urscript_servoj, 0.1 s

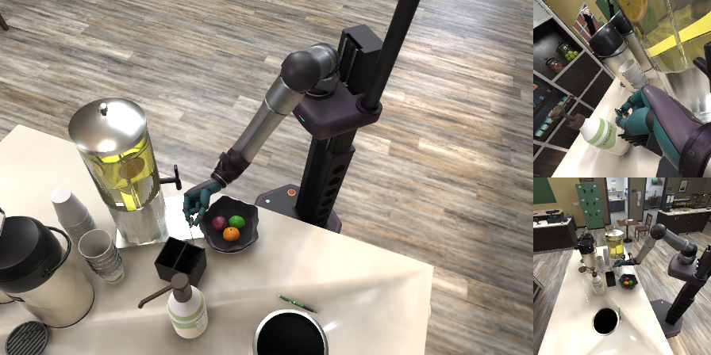R joints -44 59 -22 106 2 -54 103, 615 297 271, 43 85 -31, 87 -48 -9, 0, tips 15 43 123, 16 56 124, 7 45 63, -10 43 56, -22 41 51. Torso joints 954. Camera 735 869 1282, -30 -51 -81, -90 43 7
servoj([-0.7658, 1.0321, -0.3905, 1.8456, 0.0271, -0.9407, 1.7979])
rq_move(255)
set_thumb([0.015, 0.043, 0.123])
set_index([0.016, 0.056, 0.124])
set_middle([0.007, 0.045, 0.063])
set_ring([-0.010, 0.043, 0.056])
set_little([-0.022, 0.041, 0.051])
set_torso([0.954])

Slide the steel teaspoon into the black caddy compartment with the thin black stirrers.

servoj([-0.7573, 1.0932, -0.3818, 1.8022, 0.0704, -0.9797, 1.7872])
set_thumb([0.016, 0.053, 0.120])
set_index([0.017, 0.047, 0.121])
set_ring([-0.010, 0.044, 0.056])
set_little([-0.021, 0.041, 0.051])
